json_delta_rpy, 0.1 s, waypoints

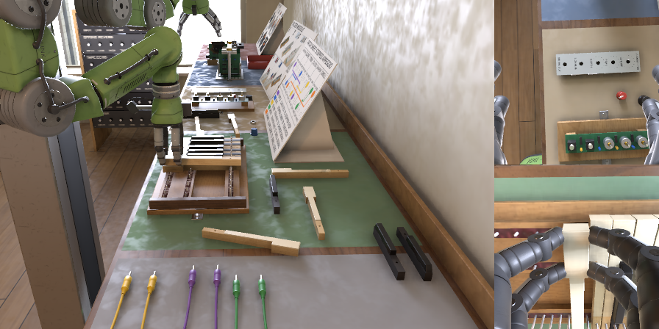R 185 -77 71, -1 0 -100, 9 100 0, 15, tips 19 -16 145, 18 16 146, -18 15 145, -18 -16 145. L 282 655 262, 9 52 -85, 99 -17 0, 126, tips 18 74 147, 18 -74 147, -18 -74 147, -18 74 147. Base. Camera 243 -1036 486, 12 90 -42, 99 -13 0

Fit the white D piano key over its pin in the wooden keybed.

{"right": {"position": {"x": 0.1, "y": 2.4, "z": -5.9}, "rotation": {"roll": 0.2, "pitch": 0.3, "yaw": 0.2}, "grip": 0.01, "thumb": {"thumb_x": -0.1, "thumb_y": 28.8, "thumb_z": -16.6}, "index": {"index_x": 0.0, "index_y": -41.4, "index_z": -26.7}, "middle": {"middle_x": 0.0, "middle_y": -41.0, "middle_z": -26.6}, "ring": {"ring_x": 0.0, "ring_y": 40.4, "ring_z": -25.5}}, "left": {"position": {"x": 0.5, "y": -0.6, "z": 0.3}, "rotation": {"roll": 0.0, "pitch": 0.0, "yaw": 0.4}}, "base": {"forward": 0.7, "left": -0.2, "turn_left": 0.0}}
